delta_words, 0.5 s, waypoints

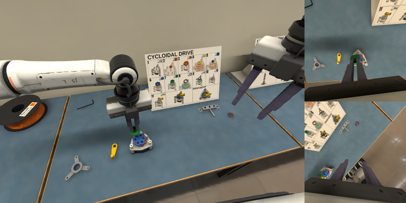R 268 272 225, 0 100 0, 69 0 -72, 57. L -70 436 256, -1 100 0, 95 1 30, 11. Base. Head -9 48. Camera 575, 0 74 67, 100 0 0

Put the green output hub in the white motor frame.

R right 0 L right 19 down 13 near 16 cw 5 tipright 1 close 4 E499500
